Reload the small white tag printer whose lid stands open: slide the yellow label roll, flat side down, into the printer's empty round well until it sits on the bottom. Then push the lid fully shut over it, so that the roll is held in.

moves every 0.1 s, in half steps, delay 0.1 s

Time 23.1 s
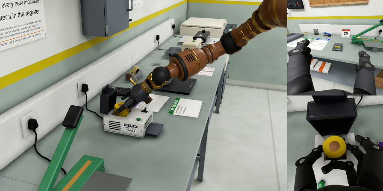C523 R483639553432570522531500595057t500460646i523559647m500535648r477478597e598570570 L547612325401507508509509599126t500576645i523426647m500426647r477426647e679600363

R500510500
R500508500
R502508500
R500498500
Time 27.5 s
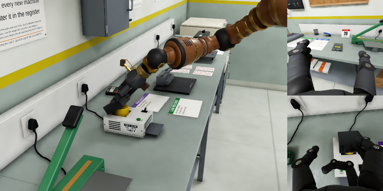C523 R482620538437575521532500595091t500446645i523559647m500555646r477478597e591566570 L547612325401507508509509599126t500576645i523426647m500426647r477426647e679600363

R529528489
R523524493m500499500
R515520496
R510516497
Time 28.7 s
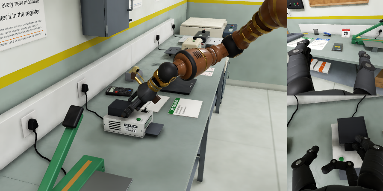C523 R492632534437575521531500595091t500446645i523559647m500554647r477478597e599573568 L547612325401507508509509599126t500576645i523426647m500426647r477426647e679600363

R502504500
Rm500499500
Rm500498500
R502500500t500502500i500491500m500495500r500513524
R504484498t500494500i500499500m500504501r500570550
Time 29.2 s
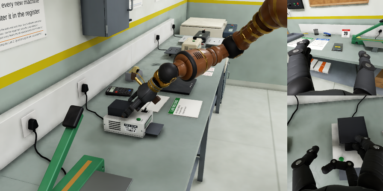C523 R492632534437575521531499595091t500446645i523559647m500554646r477479598e599573567 L547612325401507508509509599126t500576645i523426647m500426647r477426647e679600363

R507460493t500486500i500510499m500511500r500579545
R514436481t500479500i500519500m500518501r500577521
R526424469t500484500m500513500r500544500
R535430458m500509500r500521497
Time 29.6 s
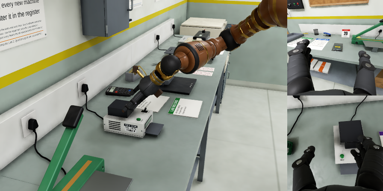C523 R494622531437575521532500595120t500430646i523570647m500568647r477561650e597566572 L547612325401507508509509599126t500576645i523426647m500426647r477426647e679600363

R538444452t500496499m500504499
R528462463r500503499
R517476478t500499500
R507488489t500499500
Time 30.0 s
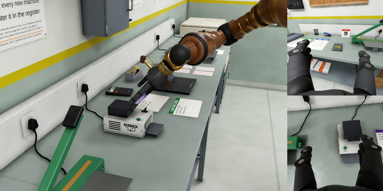C523 R501611522437575521532500595126t500425645i523574647m500574647r477573647e595561574 L547612325401507508509509599126t500576645i523426647m500426647r477426647e679600363

hold
hold
hold
hold
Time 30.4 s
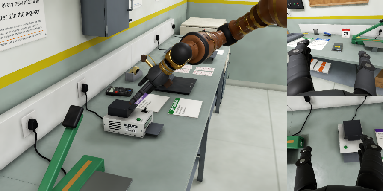C523 R502610522437575521532500595126t500424645i523574647m500574646r477574647e594562574 L547612325401507508509509599126t500576645i523426647m500426647r477426647e679600363

hold
hold
hold
hold
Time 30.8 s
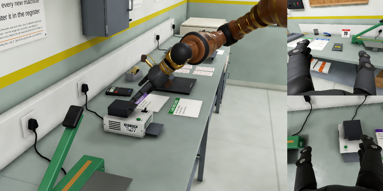C523 R502610522437575521532500595126t500424645i523574647m500574646r477574647e594562574 L547612325401507508509509599126t500576645i523426647m500426647r477426647e679600363

hold
hold
hold
hold
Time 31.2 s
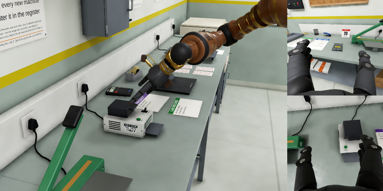C523 R502610522437575521532500595126t500424645i523574647m500574646r477574647e594562574 L547612325401507508509509599126t500576645i523426647m500426647r477426647e679600363

done
